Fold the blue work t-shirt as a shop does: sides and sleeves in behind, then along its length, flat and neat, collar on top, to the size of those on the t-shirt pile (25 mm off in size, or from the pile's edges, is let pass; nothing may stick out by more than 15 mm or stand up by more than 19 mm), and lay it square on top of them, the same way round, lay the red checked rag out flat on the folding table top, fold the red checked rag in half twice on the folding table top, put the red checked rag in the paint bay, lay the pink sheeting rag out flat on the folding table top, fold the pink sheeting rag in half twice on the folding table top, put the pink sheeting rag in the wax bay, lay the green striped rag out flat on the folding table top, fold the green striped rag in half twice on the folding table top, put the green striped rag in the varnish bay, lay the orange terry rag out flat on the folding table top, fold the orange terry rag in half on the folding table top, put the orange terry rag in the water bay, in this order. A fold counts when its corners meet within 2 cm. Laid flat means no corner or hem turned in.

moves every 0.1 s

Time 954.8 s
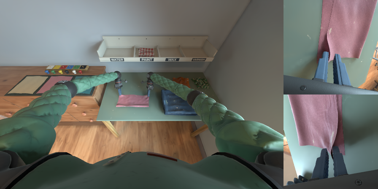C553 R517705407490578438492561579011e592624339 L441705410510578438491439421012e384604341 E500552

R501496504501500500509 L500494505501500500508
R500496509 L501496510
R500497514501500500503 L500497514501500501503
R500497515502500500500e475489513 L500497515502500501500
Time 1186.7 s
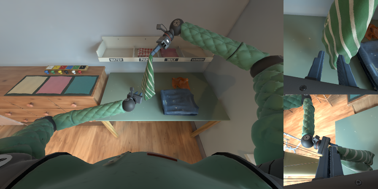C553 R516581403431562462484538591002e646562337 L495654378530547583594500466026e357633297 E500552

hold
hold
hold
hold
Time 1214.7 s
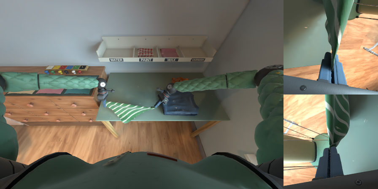C553 R529680360442571459487542590002e652570330 L418681360499588453500453412002e335564318 E500552

R500511513e484506513 L500512513498500500500
R500511513501499498500e485506512 L500511513
R500511512501499498500 L500511512499500500500
R501509511501500498500 L500510511499500500500
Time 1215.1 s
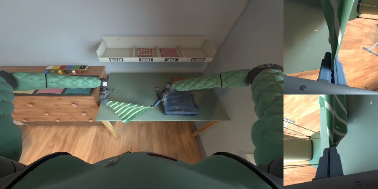C553 R529686366445573459488541590002e647571334 L418687366499587450500450413002e340568323 E500552

R501509511501500498500 L501510511499500500500
R501509511 L501510511499500500500e517510515
R501509511500500498500 L500510511e516509514
R500509510500500498500 L500509511e515509513
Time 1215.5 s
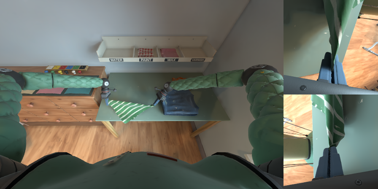C553 R529690371447574460489541591002e644573337 L417692371499586449500449414002e344571326 E500552

R500509510501500498500 L500509510499500500500
R501508509 L500509509
R501507509501500499500 L500509508
R501507508500500498500 L501509507
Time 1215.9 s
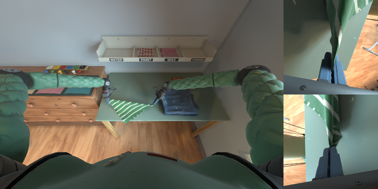C553 R529694375448576460489540591002e640576338 L418697375500585448500448415002e348574329 E500552

R501506506e485507509 L500507506499500501500
R500504504 L500504504
R501501502501500499500 L501501503500500500500
L501499500
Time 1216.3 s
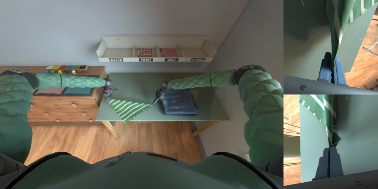C553 R529697378450577460490541591002e638576340 L418700378499585447500447415002e350576331 E500552

hold
hold
hold
hold
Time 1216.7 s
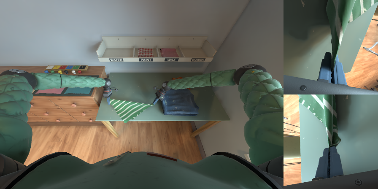C553 R529697378450577460490540591002e638576340 L417700378499585447500447415002e350576331 E500552

R500499500 L500500500
R500500501 L500501501
R501501501 L500503502499500500500
R501502502501499499500 L501505503
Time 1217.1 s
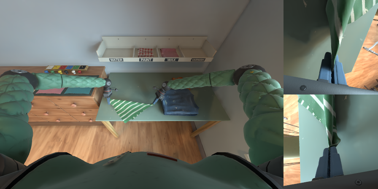C553 R529697378450577460490540591002e638576340 L417701379499585447500447415002e351577332 E500552

R500502502 L501505503499500500500
R500502502501500499500 L501505503499500500500
R501502502 L501506504499500500500
R502501502501500499500 L501505503499500500500
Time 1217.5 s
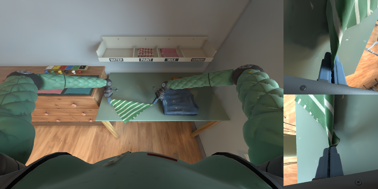C553 R529699380451578461490539591002e636577341 L418704381499584445500445416002e354579333 E500552

R501501501 L500504503
R500501500 L500502502
hold
R501499499
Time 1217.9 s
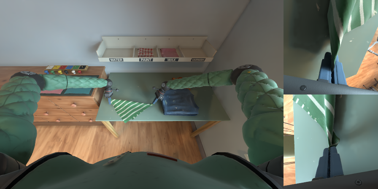C553 R529700380452579461490539592002e636577341 L418706382500583445500445417002e355581334 E500552

hold
hold
L500499499499500500515
L500499500499500500507
hold
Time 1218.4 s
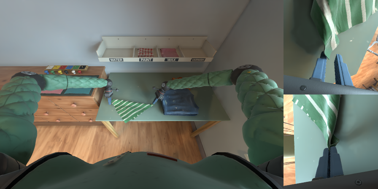C553 R529700380452579461490539592002e636577341 L417706382500583444500444417017e356581334 E500552

hold
hold
L500498499
L500498499501500500513
L499498500
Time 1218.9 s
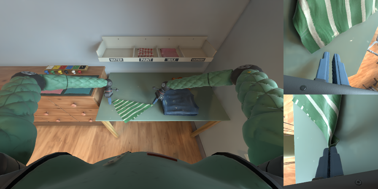C553 R529700380452579461490539592002e636577341 L417706382500583444500444417008e355581334 E500552

L496497500502500501517e505500504
L491495501505500501500e499496501
L487492501507500500504e492494495
L486488500507500500500e489493492
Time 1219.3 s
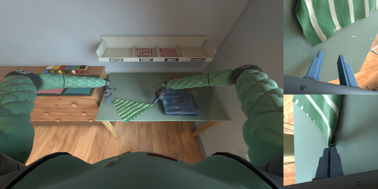C553 R529700380452579461490539592002e635577341 L414704383499586450500450414029e352578331 E500552

L488485500507500500500e491491495
L493485499509500500500
L497484498513500500503
L500482491515500500500
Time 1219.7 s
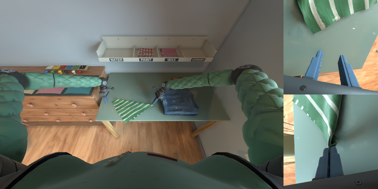C553 R529700380452579461490539592002e636577341 L410698383499593463500463407032e344571326 E500552

L501479485516500500500
L503478481517500500500
L503480478517500500500
L503485477517500500500
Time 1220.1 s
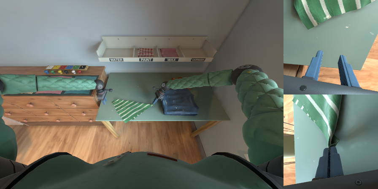C553 R529700380452579461490539592002e636577342 L411690376499599488500488401032e331564313 E500552

R501499499 L504492477516501500505e485498479
L507496477516502499500e488499482
L509497478516503498503e489504481
L513499476516503498500e490509481
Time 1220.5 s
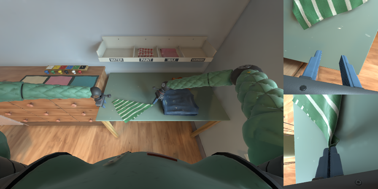C553 R529700381452579461490539592002e636577342 L413688366501599513497513401037e324564302 E500552

L517499476516503498500
L519499475517503498500
L520499474517503498500
L521498476517504498500
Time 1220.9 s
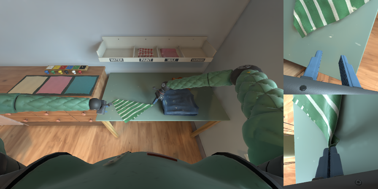C553 R529700381452579461490539592002e636577342 L421688356505593536494537407035e320570293 E500552

L524499475517504498500
L524499475517503498500
L525500476517503499500e506526498
L528504476517502499500e512531505
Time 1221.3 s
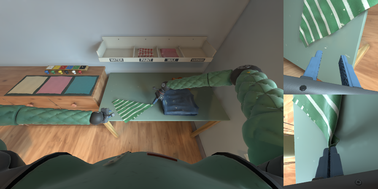C552 R529700381452579461490539592002e636578342 L431688345509581558490559420035e321580289 E500552

L532508476517500499500e517540509
L535513476518500500500e523548511
L536516477518500500500e529552512
L533518479517500500500e530550510
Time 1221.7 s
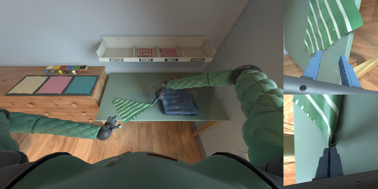C552 R529700381452579461490539592002e635577342 L445694336510563577491577437035e330599292 E500552

L530520480517500500500e531549507
L526519483515500500500
L522518485513500500500
L519518487512500501500
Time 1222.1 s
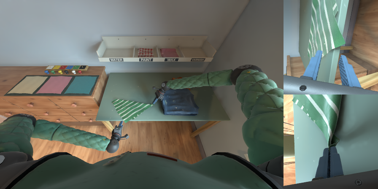C552 R529700381452579461490539592002e635577342 L457703328510544589491590457035e342619293 E500552

L516517490511500501500
L511515494509500500500e520520503
L506512498508500500500
L503509501506500500500
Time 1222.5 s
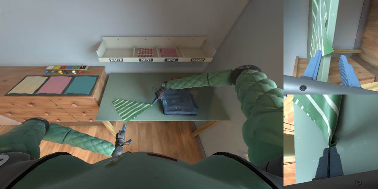C552 R529700381452579461490539592002e635578343 L462710326510531595491595470035e350629293 E500552

L501505502503500500500
hold
hold
L500499499
hold
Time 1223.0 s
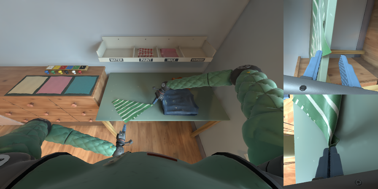C552 R529700381452579461490539592002e635578343 L462712326510528595491596473035e351631293 E500552

L500499500
L500499505
L501499511
L501499513
